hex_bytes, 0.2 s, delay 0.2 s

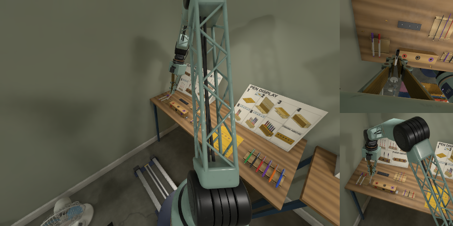R 23 534 882, -17 98 -13, 63 1 -78, 8. Camera 684, 0 67 74, 100 0 0

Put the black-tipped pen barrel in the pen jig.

7AF8CD7B27F19C5810FFF
